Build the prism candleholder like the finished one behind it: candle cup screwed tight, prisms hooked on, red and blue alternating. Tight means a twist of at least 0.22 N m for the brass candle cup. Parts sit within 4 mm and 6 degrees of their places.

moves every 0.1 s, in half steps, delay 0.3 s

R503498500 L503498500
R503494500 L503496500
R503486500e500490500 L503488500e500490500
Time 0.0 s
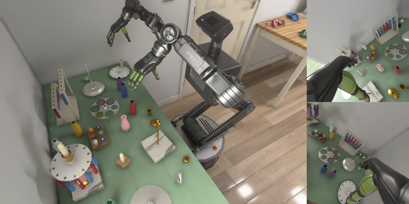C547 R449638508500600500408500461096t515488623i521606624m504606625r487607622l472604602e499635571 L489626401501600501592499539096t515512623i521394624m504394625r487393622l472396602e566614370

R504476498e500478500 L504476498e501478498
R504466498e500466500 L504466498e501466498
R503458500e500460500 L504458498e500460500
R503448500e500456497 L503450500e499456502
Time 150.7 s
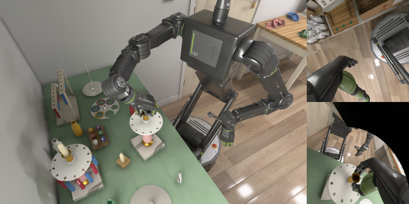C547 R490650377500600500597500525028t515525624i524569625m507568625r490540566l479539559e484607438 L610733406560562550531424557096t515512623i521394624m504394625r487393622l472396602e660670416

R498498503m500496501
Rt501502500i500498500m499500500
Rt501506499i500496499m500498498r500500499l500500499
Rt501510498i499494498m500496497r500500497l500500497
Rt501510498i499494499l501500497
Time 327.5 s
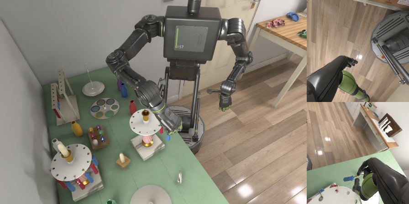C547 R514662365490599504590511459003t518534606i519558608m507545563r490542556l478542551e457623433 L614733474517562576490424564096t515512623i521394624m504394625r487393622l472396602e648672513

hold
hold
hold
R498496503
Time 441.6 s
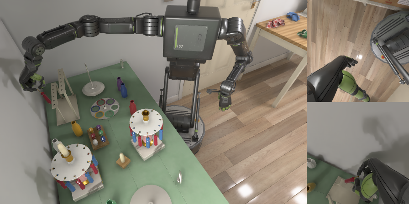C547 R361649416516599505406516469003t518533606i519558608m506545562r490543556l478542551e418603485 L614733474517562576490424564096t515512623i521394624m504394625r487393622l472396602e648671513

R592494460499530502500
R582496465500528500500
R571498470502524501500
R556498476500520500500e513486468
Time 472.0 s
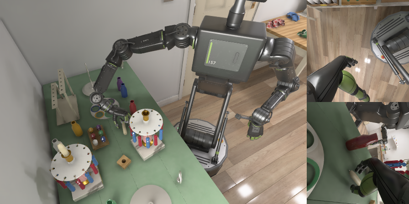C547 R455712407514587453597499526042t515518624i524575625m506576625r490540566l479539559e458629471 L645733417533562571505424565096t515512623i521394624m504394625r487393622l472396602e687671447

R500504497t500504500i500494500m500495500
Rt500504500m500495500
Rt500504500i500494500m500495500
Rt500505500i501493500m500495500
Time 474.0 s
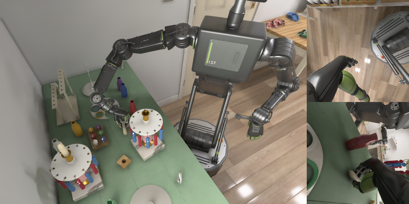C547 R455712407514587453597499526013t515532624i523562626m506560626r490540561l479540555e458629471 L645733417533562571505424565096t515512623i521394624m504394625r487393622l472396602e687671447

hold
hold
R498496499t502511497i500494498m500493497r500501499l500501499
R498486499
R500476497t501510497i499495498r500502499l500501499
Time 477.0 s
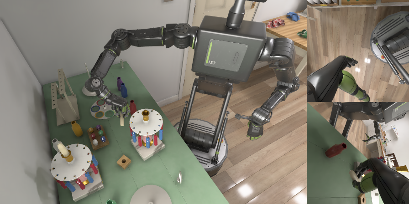C547 R456686406504594466599500512013t515532624i524562625m506559625r490543557l479542552e457619479 L645733417534562571504424565096t515512623i521394624m504394625r487393622l472396602e687671447

R515452489527526500500e496484482
R515454489528526498500e498488482
R515454489527526497500e498494479
R517456487528526495500e499496474
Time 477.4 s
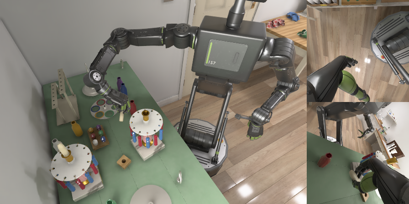C547 R458675404499599486600500493013t515532624i524562625m506559625r490543557l479542552e457617478 L645733417534562571504424565096t515512623i521394624m504394625r487393622l472396602e687671447

R515456486526526494500e498494472
R516458484526524491500e500494473
R518458486526526491500t500508498r500500501
R519458484526526491500
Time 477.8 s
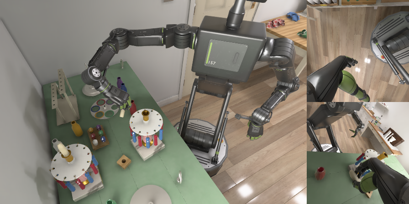C547 R461666403502600507596500473013t515532624i524562625m506559625r490543557l479542552e456615473 L645732417534562571504424565096t515512623i521394624m504394625r487393622l472396602e687671447

R520458482525526489500
R518458481525524489500
R518458481524524487500
R520460480522526486500
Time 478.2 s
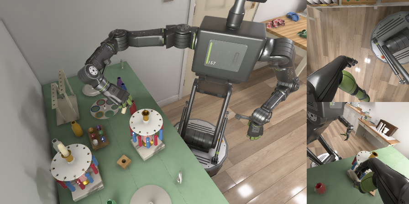C547 R465657400513596524589500455013t515532624i524562625m506559625r490543557l479542552e456614467 L645733417534562571504424565096t515512623i521394624m504394625r487393622l472396602e687671447

R519460477523526485500
R520460472522526483500
R521462471520526482500
R520464468518524481500
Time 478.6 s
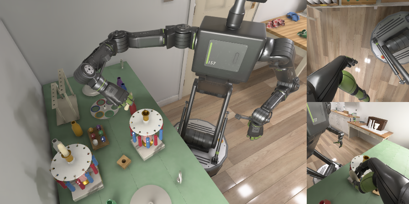C547 R470648396529588537579500439013t515532624i524562625m506559625r490543558l479542552e457613461 L645733417534562571504424565096t515512623i521394624m504394625r487393622l472396602e687671447

R517464466518524481500
R516466460518526481500e504492473
R514468456517526480500
R510474455515526479500
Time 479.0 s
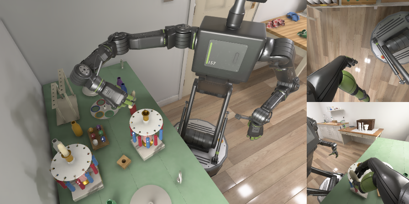C547 R474639390548577542566500425013t515532624i524562625m506559625r490543558l479542552e457612455 L645733417534562571504424565096t515512623i521394624m504394625r487393622l472396602e687671447

R508480454513524478500
R506488457511522481500
R502498462509518484500
R500508473507514487500
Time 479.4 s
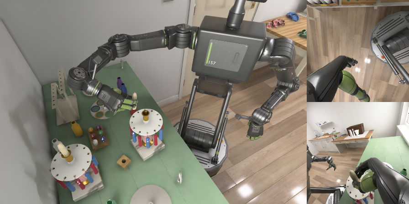C547 R477633380568562540550500414013t515532624i524562625m506559625r490543558l479542552e459611449 L645733417534562571504424565096t515512623i521394624m504394625r487393622l472396602e687671447

R500516483504510491500
R501512491
hold
hold
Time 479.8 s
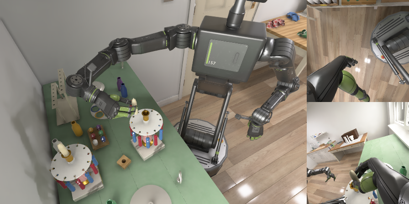C547 R477633372579551534539501408013t515532624i524562625m506559625r490543558l479542552e460614444 L645733417534562571504424565096t515512623i521394624m504394625r487393622l472396602e687671447

hold
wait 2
R502496504
hold
hold
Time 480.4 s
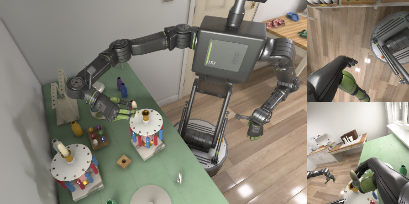C547 R477634371580550533538500408013t515532624i524562625m506559625r490543558l479542552e461615443 L645733417534562571504424565096t515512623i521394624m504394625r487393622l472396602e687671447

hold
R514498508497500500500e496516517
R528498513494500501500e492524531
R533500519493500503500e489514539
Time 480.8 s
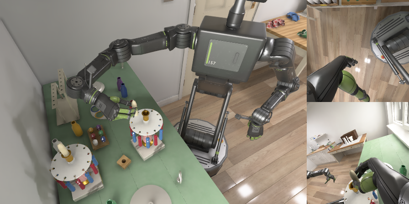C547 R477634372580550533538500408013t515532624i524562625m506559625r490543558l479542552e461615444 L645733417534562571504424565096t515512623i521394624m504394625r487393622l472396602e687671447

R535500520493500503500
R533502516495500504500
R526502511496500502500
R517504507497500500500
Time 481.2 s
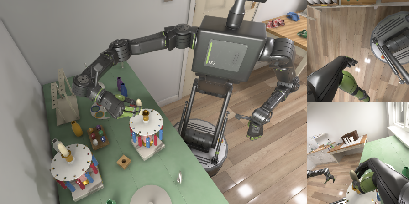C547 R483634375579553531538497408013t515532624i524562625m506559625r490543558l479542552e459618449 L645733417534562571504424565096t515512623i521394624m504394625r487393622l472396602e687671447

R509504504497500500500
R505504503
R502506501
R502506501
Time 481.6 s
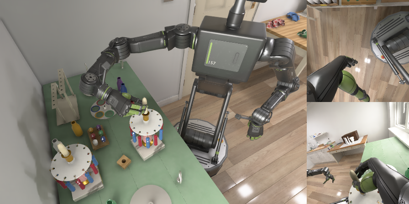C547 R487635377578555530539495408013t515532624i524562625m506559625r490543558l479542552e458618455 L645733417534562571504424565096t515512623i521394624m504394625r487393622l472396602e687671447

R503504500
R502504501
R502506501
hold
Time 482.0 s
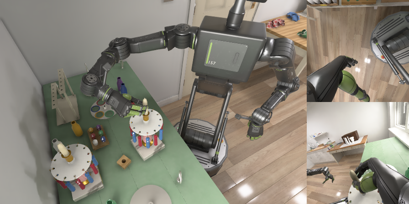C547 R487637377578555530538495408013t515532624i524562625m506559625r490543558l479542552e458619455 L645733417534562571504424565096t515512623i521394624m504394625r487393622l472396602e687671447

hold
hold
R503508500
R503516500
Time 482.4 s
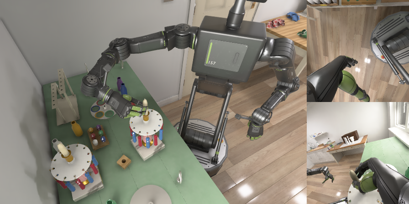C547 R487638377578555530538495408013t515532624i524562625m506559625r490543558l479542552e458619456 L645733417534562571504424565096t515512623i521394624m504394625r487393622l472396602e687671447

R501516498
R501512498
R502510501
R502508501
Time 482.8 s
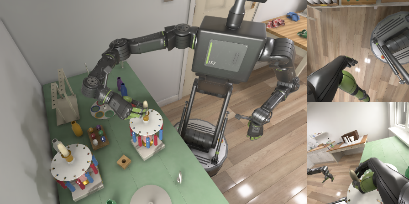C547 R488641377578555530539495408013t515532624i524562625m506558625r490543558l479542552e458620455 L645733417534562571504424565096t515512623i521394624m504394625r487393622l472396602e687671447

hold
Rt498510498i499495499m500494498r499500499
Rt498511497m500494497l500500499
Ri499494499
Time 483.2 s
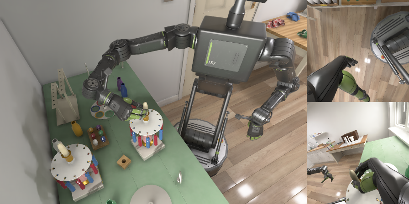C547 R487642377578555529538495408013t516532624i524562625m506558625r490543558l479542552e458621455 L645733417534562571504424565096t515512623i521394624m504394625r487393622l472396602e687671447

Rt498508498i499496499m500495498
Rt499503499i500499499m500498499
Rt500499500i500501500m500501500l500500501
Rt500497500i500503500m500503500
Rt500495500i500505500m500506500
Rt500485500i500514500m500517500r500500503l501499503
Rt499488500i500511500m500514500r500499504l500499503
Rt499492500l501498505
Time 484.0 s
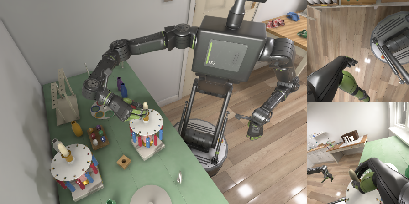C547 R487643377578555530538495408016t516530625i524563626m506560625r490543557l478542552e458621455 L645733417534562571504424565096t515512623i521394624m504394625r487393622l472396602e687671447

Rr501498504
Rr500499504l501499504
Rt500501500r500499504
Rr500500502
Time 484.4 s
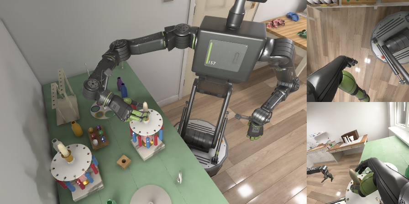C547 R487643377578555530539495408042t515518625i524575626m506575625r490542560l478540555e458621455 L645733417534562571504424565096t515512623i521394624m504394625r487393622l472396602e687671447

Rr500500502
R498494499
R492488494
R483486490
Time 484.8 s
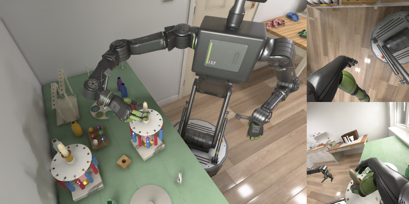C547 R487643377578555530538495408042t515518625i524576626m506575625r490540565l479539559e458621455 L645733417534562571504424565096t515512623i521394624m504394625r487393622l472396602e687671447

R476486485
R472486477
R470486469500502503500
R475490463501506506500
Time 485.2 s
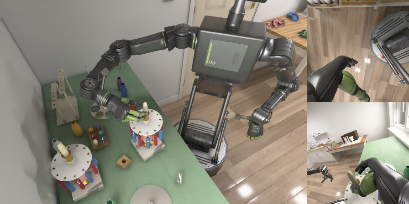C547 R484641375578555530538495408042t515518625i524576626m506575625r490540566l479539559e459621453 L645733417534562571504424565096t515512623i521394624m504394625r487393622l472396602e687671447

R480492459500508507500
R489498450499510509500
R496504443497514510500e513488460
R501508440499516512500e514486466
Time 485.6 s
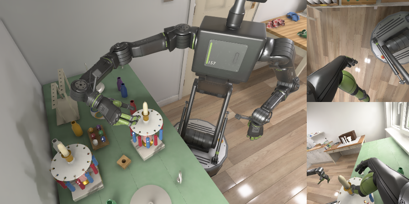C547 R478639368578556528536496407042t515518625i524576626m506575625r490540566l479539559e461620445 L645733417534562571504424565096t515512623i521394624m504394625r487393622l472396602e687671447

R505508442500516514500
R511508444500516514500
R516508447500516514500
R515508454498516513500
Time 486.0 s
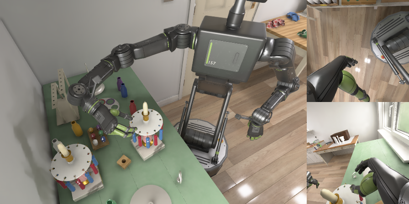C547 R476641355576562519526498404042t515518625i524576626m506575625r490540566l479539559e464617436 L645733417534562571504424565096t515512623i521394624m504394625r487393622l472396602e687671447

R511506464499514512500
R507502480
hold
R502498501
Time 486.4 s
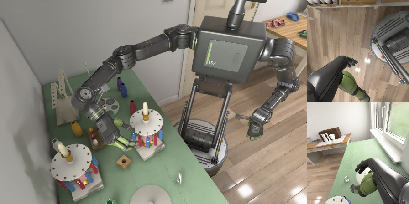C547 R479643344571570511515500401042t515518625i524576626m506575625r490540566l479539559e466616431 L645733417534562571504424565096t515512623i521394624m504394625r487393622l472396602e687671447

hold
hold
hold
hold
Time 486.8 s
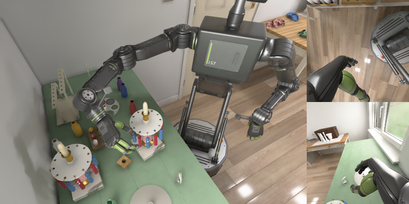C547 R479643342570571510513500401042t515518625i524576626m506575625r490540566l479539559e467616430 L645733417534562571504424565096t515512623i521394624m504394625r487393622l472396602e687671447

hold
hold
hold
hold
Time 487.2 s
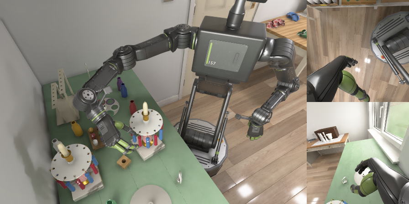C547 R479643342570571510513500401042t515518625i524576626m506575625r490540566l479539559e467616430 L645733417534562571504424565096t515512623i521394624m504394625r487393622l472396602e687671447

hold
hold
hold
hold
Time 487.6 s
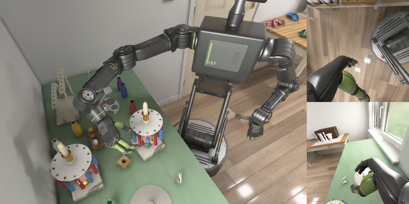C547 R479643342570571510513500401042t515518625i524576626m506575625r490540566l479539559e467616430 L645733417534562571504424565096t515512623i521394624m504394625r487393622l472396602e687671447

done
